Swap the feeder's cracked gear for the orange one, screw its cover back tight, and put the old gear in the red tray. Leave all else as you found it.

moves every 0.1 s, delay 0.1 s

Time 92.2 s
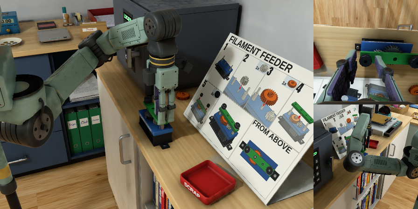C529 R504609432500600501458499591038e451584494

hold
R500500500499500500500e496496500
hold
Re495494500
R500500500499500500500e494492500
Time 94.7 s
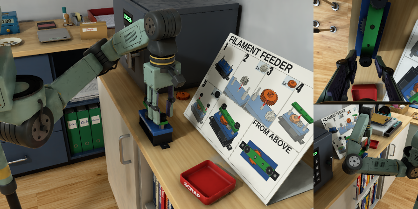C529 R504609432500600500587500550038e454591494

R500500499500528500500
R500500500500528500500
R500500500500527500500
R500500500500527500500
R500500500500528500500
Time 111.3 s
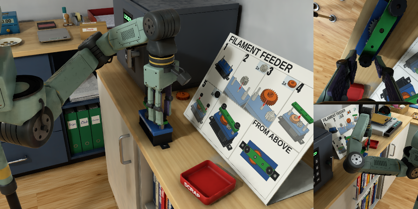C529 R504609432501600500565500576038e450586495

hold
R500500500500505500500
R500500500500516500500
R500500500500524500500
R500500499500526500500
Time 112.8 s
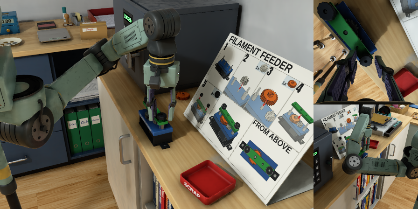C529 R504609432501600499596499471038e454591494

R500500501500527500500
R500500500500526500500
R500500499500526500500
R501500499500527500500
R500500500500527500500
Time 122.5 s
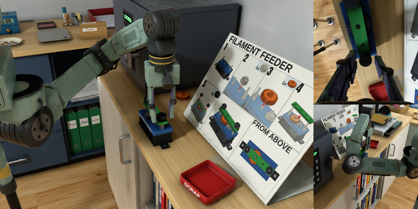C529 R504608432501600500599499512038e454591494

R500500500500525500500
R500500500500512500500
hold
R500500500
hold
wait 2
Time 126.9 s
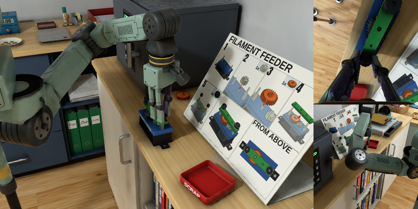C529 R504608432501600501565499576024e445576494

R500500500499461500500
R500500500500460500500
R500500500499461500500
R500500500499461500500
R500500500500461500500
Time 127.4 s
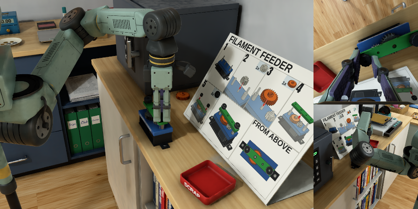C529 R504608432501600501495499600024e438565491

R500500500499461500500
R500500500500500500500
hold
hold
hold
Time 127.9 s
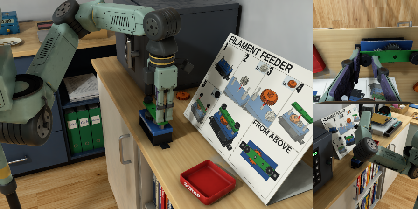C529 R504608432500600501466499594024e435560489

hold
R500500500500500500515
R500500500500500500514
hold
hold
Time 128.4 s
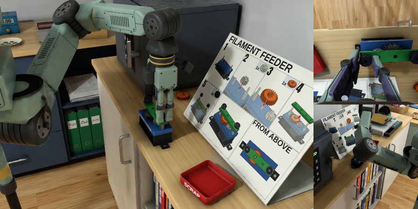C529 R504608432500600501466499594030e435560489

hold
hold
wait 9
Re509515506
Re517529511
Re520534511
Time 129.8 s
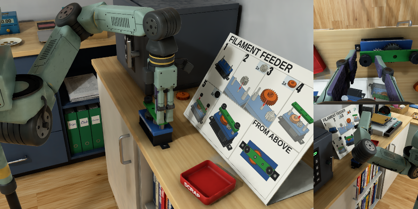C529 R504608432500600501466499594038e437562490

Re521534508
Re522534506
Re523534503
Re519528501
hold
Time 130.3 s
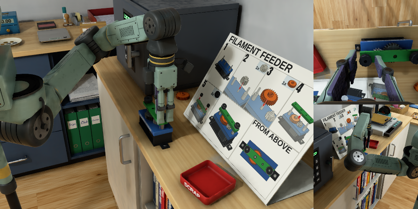C529 R504608432501600501466500594038e448581494

hold
R500500500500501500500
R500500500500510500500
R500500500500523500500
R500500500500530500500
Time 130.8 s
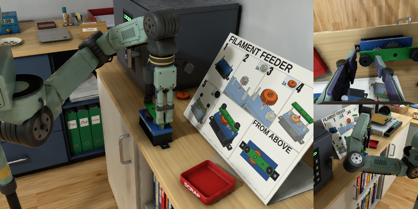C529 R504608432501600501476499597038e451585494

R500500500500531500500
R500500499501530500500
R500500499501531500500
R500500500500530500500
R500500500500531500500
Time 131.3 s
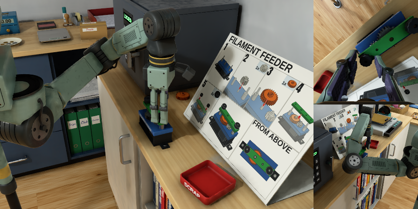C529 R504608432501600501534499594038e454590494

R500500500500531500500
R500500500500531500500
R500500501500530500500
R500500500500530500500
R500500500500530499500
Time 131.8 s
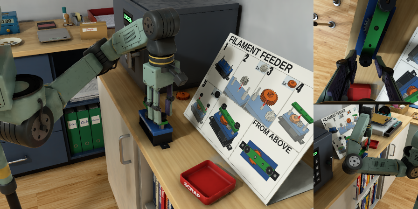C529 R504608432501600500580499560038e454590494

R500500500500530499500
R500500500500531500500
R500500500500531500500
R500501500500531500500
R500501500500531500500
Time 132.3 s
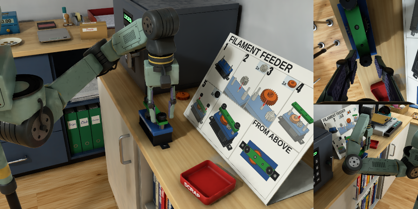C529 R504608432502600499600498507038e454591494

R501500499500531500500
R501500499500530500500
R500500500501530500500
R499500500501530500500
R499500500500531500500
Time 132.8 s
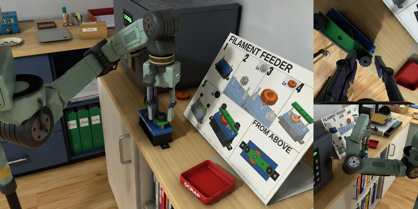C529 R504608432501600499587498451038e454592494

R500500500500531500500
R500500500500531500500
R500500500500530500500
R500500500500530500500
R500500500500520500500
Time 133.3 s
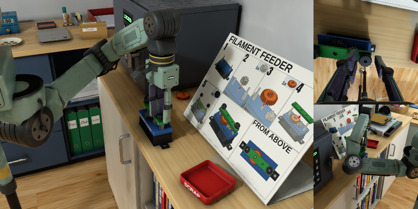C529 R504608432500600498546498411038e454591494

R500500500500508500500
hold
hold
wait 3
R500500500500500500462
hold
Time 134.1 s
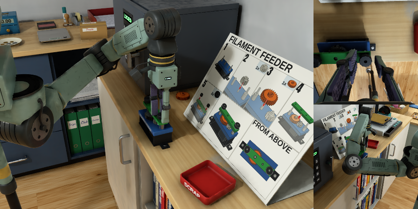C529 R504608432500600498535498406038e454591494

hold
hold
hold
hold
hold
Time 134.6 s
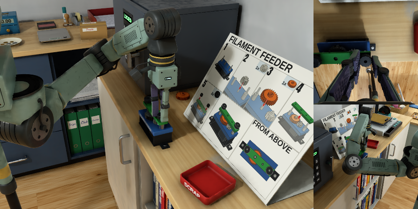C529 R504608432500600498535498406024e454591494

hold
hold
hold
hold
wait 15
R500500500500494500500
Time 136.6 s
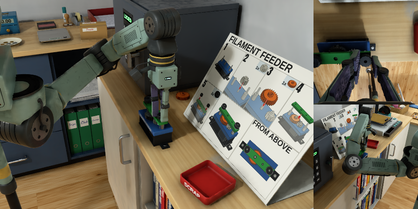C529 R504608432500600498535498406024e454591494

R500500500500480500500
R500500500500468500500
R500500500500464500500
R500500500500463500500
R500500500500462500500
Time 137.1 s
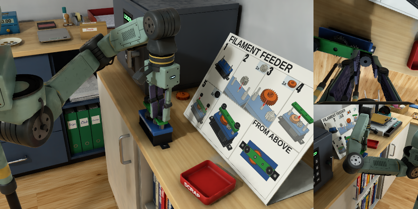C529 R504608432501600498569498428024e451586495

R500500500500462500500
R500500500500463500500
R500500500500463500500
R500500500500464500500
R500500500499464500500
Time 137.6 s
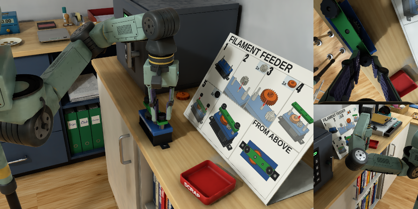C529 R504608432502600499599498490024e444576494

R500500500499463500500
R500500500499463500500
R500500500500463500500
R500500500500462501500
R500500500499463500500
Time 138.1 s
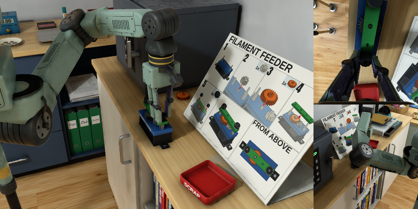C529 R504608432502600500583498556024e438566492

R500500500500463500500
R500500500500464501500
R500500500500500500500
hold
hold
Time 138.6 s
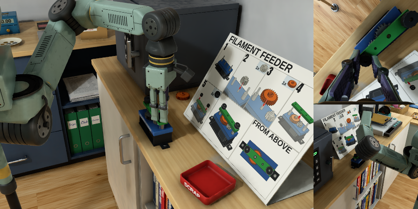C529 R504608432502600501546499589024e434558489

hold
hold
R500500500500500500514
hold
hold
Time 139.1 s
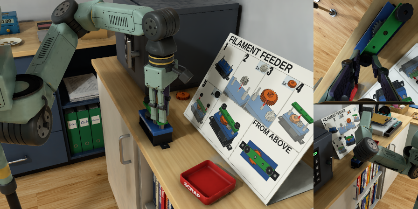C529 R504608432502600501552499585024e434559489

hold
hold
hold
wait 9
Re509515506
Re517529511
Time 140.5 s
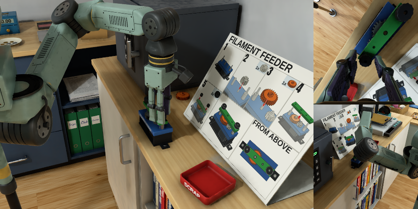C529 R504608432502600501552498585038e434559489

Re520534511
Re521534509
Re522533506
Re522533504
Re518527501
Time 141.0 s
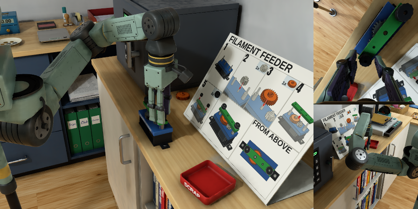C529 R504608432502600500552499585038e445577494

hold
hold
hold
hold
hold
Re498496500
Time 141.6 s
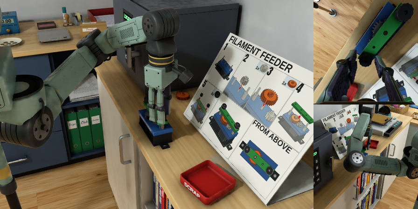C529 R504608432502600501552499585038e449583495

R500500500499500501500e496493500
hold
Re496493500
hold
Re496495499
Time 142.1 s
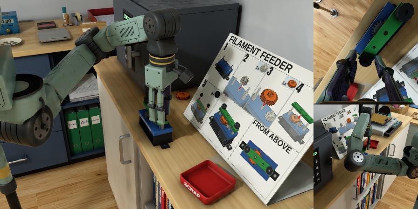C529 R504608432501600500553500585038e448581495

R500501500
hold
hold
R500500500500502501500
R500500500500513501500
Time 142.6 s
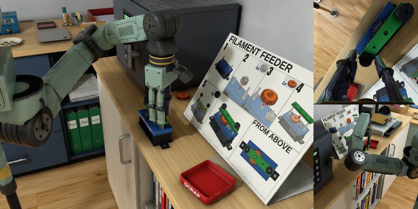C529 R504608432501600500552500585038e447580494

R500500500500525500500
R500500500500530499500
R500500499500530500500
R500501499500530500500
R500500500500531500500
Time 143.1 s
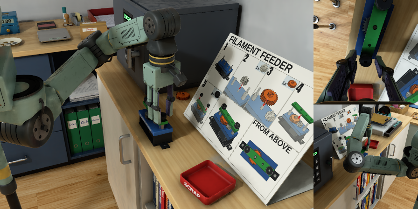C529 R504608432500600500583500556038e451585494

R500500500500531500500
R500500500500530500500
R500500500500531500500
R500500500501531500500
R500500500501531500500
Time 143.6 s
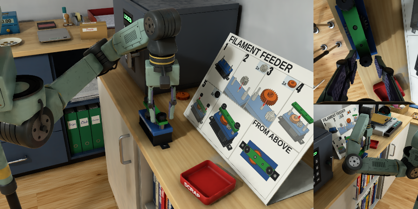C529 R504608432500600499600500502038e454591494

R500500500500531500500
R500500500500531500500
R500500500500530500500
R500500500500530500500
R500500500500530500500
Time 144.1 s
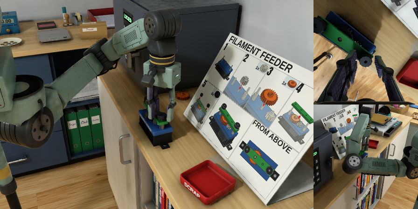C529 R504608432500600500584500446038e454590494

R500500500500531500500
R500500500500529500500
R500500500500518500500
hold
hold
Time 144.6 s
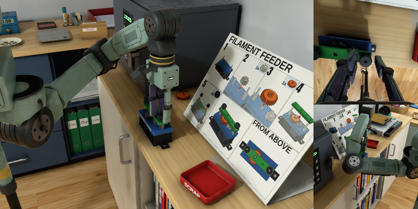C529 R504608432500600500548500412038e454590494

hold
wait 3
R500500501500500500462
hold
R500500500
hold
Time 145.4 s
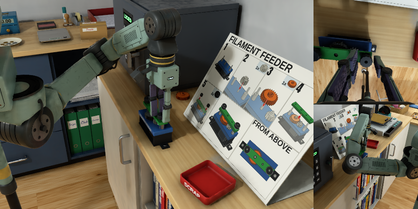C529 R504608432500600500548500412030e454590494

hold
hold
hold
hold
hold
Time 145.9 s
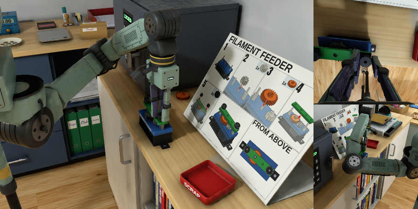C529 R504608432500600499548499412024e454590494

hold
R500500500
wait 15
R500500500500491500500
R500500500500476500500
R500500500500464500500
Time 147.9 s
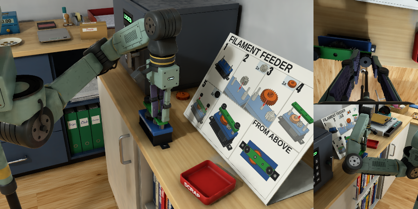C529 R504608432500600499552499415024e454590494

R500500500500461500500
R500500500500461500500
R500500500500460500500
R500500500500460500500
R500500500500461500500
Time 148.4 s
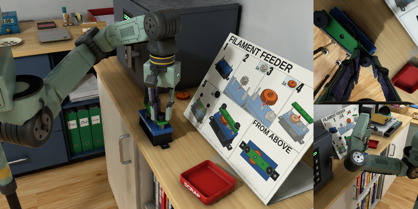C529 R504608432500600500595500469024e447580494

R500500500500461500500
R500500500500461500500
R500500500499460500500
R500500500499460500500
R500500500500461501500
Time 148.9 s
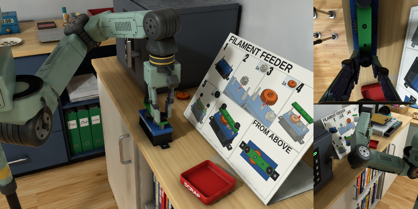C529 R504608432501600500591499542024e440570493

R500500500500460501500
R500500500499460500500
R500500500499461500500
R500500500500500500500
hold
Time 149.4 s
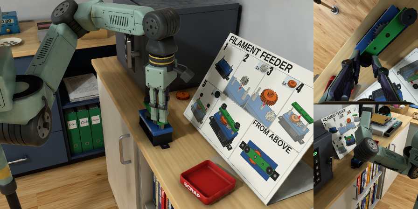C529 R504608432501600500538500592024e434558488

hold
hold
hold
R500500500500500500515
R500500500500500500514
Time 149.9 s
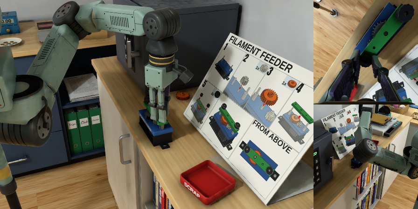C529 R504608432501600500552500586024e435561490

hold
hold
hold
hold
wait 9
Re509515506
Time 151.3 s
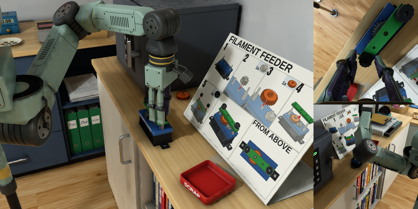C529 R504608432501600500552500586038e435561490

Re517530511
Re521535511
Re522534508
Re522534505
Re522533502
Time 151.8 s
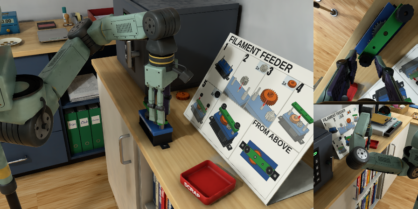C529 R504608432501600500552500586038e443575494

Re518526501
hold
hold
hold
hold
R500500500500504500500
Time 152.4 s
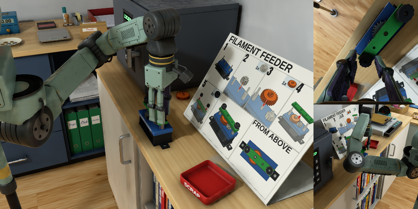C529 R504608432501600500552500586038e450585495

R500500500500514500500
R500500500500521500500
R500500499500523500500
R500500499500524500500
R500500500500523500500
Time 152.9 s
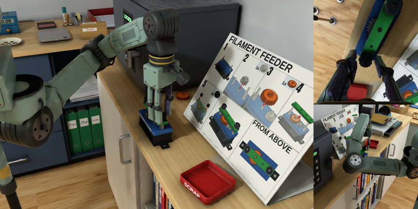C529 R504608432501600500572500569038e452588494

R500500500500523500500
R501500499500523500500
R500500499501523500500
R500500500501523500500
R500500500500523500500
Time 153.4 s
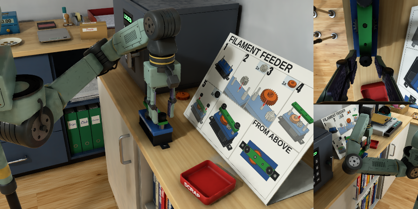C529 R504608432501600500595499532038e454591494

R500500500500523500500
R500500500500519500500
R500500501500509500500
hold
hold
